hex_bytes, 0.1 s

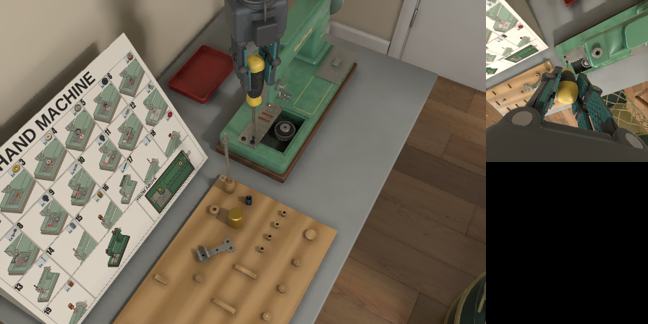R 14 591 594, 0 100 -1, 95 1 32, 28. Base. Camera 840, -1 82 57, 100 1 0

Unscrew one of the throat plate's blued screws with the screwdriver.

800800800800800800FFF800800800
